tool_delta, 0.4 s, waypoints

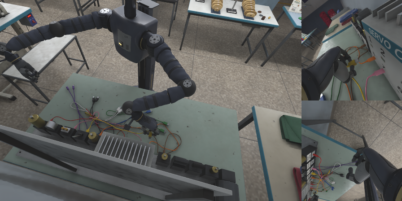R -681 708 621, 84 34 -41, -31 94 15, 10, tips 18 29 107, 18 65 108, 6 43 74, -10 41 66, -22 40 59. L 44 798 309, 12 97 -22, -97 16 19, 1, tips 18 -36 105, 18 -58 108, 7 -45 63, -10 -42 57, -22 -41 51. Base. Camera 862, 4 82 57, 100 -5 0

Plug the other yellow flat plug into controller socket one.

R500501500500500500501t500500499i500501500m500500500r500500500l500500500 L531490479512496508499t502483491i504518489m500500500r500500500l501501500 B500500500
